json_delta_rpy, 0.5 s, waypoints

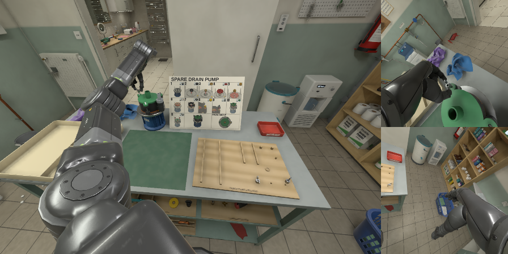R 376 -332 449, 0 0 -100, 100 0 0, 96, tips 15 -12 123, 21 106 124, 4 106 125, -13 107 122, -28 104 102. L 359 777 226, 0 0 -100, 38 -93 0, 16, tips 15 -25 124, 15 -67 126, 6 -45 62, -10 -43 56, -22 -42 51. Base. Head 45 40. Camera 63 62 565, 52 54 -66, 71 -71 -2

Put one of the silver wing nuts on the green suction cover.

{"right": {"position": {"x": -0.1, "y": -0.2, "z": 0.0}}, "left": {"position": {"x": 0.4, "y": -2.5, "z": -0.6}, "grip": 0.01, "thumb": {"thumb_x": 1.1, "thumb_y": -11.3, "thumb_z": -2.3}, "index": {"index_x": 1.5, "index_y": 11.8, "index_z": -3.0}, "middle": {"middle_x": 0.0, "middle_y": 0.5, "middle_z": 0.3}, "ring": {"ring_x": -0.2, "ring_y": -0.3, "ring_z": -0.3}, "little": {"little_x": 0.7, "little_y": 0.9, "little_z": 0.7}}, "base": {"forward": 0.0, "left": -0.1, "turn_left": 0.0}}
